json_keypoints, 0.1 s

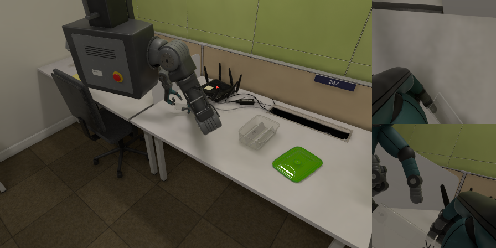R 479 -93 48, 37 46 -81, 80 28 53, 48, tips 10 -2 124, 21 61 125, 4 61 125, -9 33 67. L 439 -38 92, 36 -64 -68, 32 -60 74, 22, tips 15 -21 124, 15 -72 125, 7 -44 74, -10 -40 66. Base. Camera -755 -685 955, 71 35 -61, 42 -91 -4
{"right": {"points": [434.6, -148.0, 144.8, 451.9, -102.7, 29.9, 506.1, -83.4, 65.7], "thumb": [10.2, -2.0, 124.3], "index": [21.0, 60.7, 125.2], "middle": [4.2, 60.8, 125.1], "ring": [-8.9, 33.1, 66.6]}, "left": {"points": [396.3, 38.6, 173.1, 446.0, -50.8, 107.0, 432.7, -26.0, 76.4], "thumb": [15.0, -21.4, 124.2], "index": [14.7, -72.1, 125.0], "middle": [6.6, -43.9, 74.4], "ring": [-10.0, -40.4, 65.9]}, "base": [0.0, 0.0, 0.000]}

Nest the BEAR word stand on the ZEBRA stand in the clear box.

{"right": {"points": [434.5, -148.2, 144.9, 452.7, -102.6, 30.5, 505.3, -83.9, 65.2], "thumb": [10.7, 0.5, 124.3], "index": [21.0, 57.7, 125.1], "middle": [4.2, 56.9, 124.7], "ring": [-8.9, 33.0, 66.6]}, "left": {"points": [396.5, 38.7, 173.2, 446.1, -50.7, 107.0, 432.9, -26.0, 76.6], "thumb": [15.1, -21.5, 124.2], "index": [14.7, -72.3, 125.1], "middle": [6.6, -44.0, 74.4], "ring": [-10.0, -39.6, 65.4]}, "base": [0.1, 0.0, 0.000]}
